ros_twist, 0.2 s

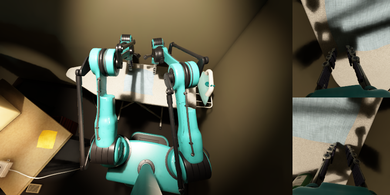R 683 42 921, 0 0 -100, 100 0 0, 31. L 687 246 921, 0 0 -100, -100 -1 0, 31. Camera 39 11 1699, 44 7 -90, 16 -99 0

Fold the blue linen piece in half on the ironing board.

right_twist: {linear: {x: 0.006, y: 0.013, z: -0.048}, angular: {x: 0.00, y: 0.00, z: 0.00}}
right_gripper: {position: 0.031}
left_twist: {linear: {x: 0.011, y: 0.008, z: -0.047}, angular: {x: 0.00, y: 0.00, z: 0.00}}
left_gripper: {position: 0.031}
